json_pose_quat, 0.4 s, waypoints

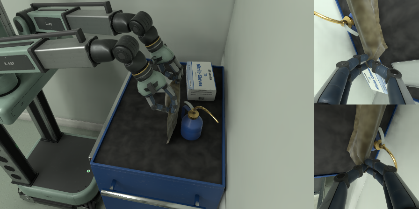R 752 -232 173, 53 0 -85, 80 35 50, 0, tips 0 -7 146, 12 4 148, -12 5 148. L 754 -68 172, 53 0 -85, -80 34 -50, 0, tips 0 9 146, 12 -4 147, -12 -2 147. Camera 821 -793 733, -14 71 -69, 98 19 0
{"right": {"position": [0.752, -0.232, 0.173], "rotation": [0.226, 0.550, 0.789, 0.158], "gripper": 0.000, "thumb": [0.000, -0.007, 0.146], "index": [0.012, 0.004, 0.148], "middle": [-0.012, 0.005, 0.148]}, "left": {"position": [0.754, -0.068, 0.172], "rotation": [0.225, -0.552, 0.787, -0.157], "gripper": 0.000, "thumb": [0.000, 0.009, 0.146], "index": [0.012, -0.004, 0.147], "middle": [-0.012, -0.002, 0.147]}}

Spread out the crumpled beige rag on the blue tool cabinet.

{"right": {"position": [0.682, -0.231, 0.137], "rotation": [0.175, 0.559, 0.802, 0.122], "thumb": [0.000, 0.011, 0.138], "index": [0.012, -0.010, 0.141], "middle": [-0.012, -0.009, 0.141]}, "left": {"position": [0.681, -0.067, 0.138], "rotation": [0.173, -0.561, 0.800, -0.122], "thumb": [0.000, -0.007, 0.138], "index": [0.012, 0.008, 0.141], "middle": [-0.012, 0.012, 0.140]}}
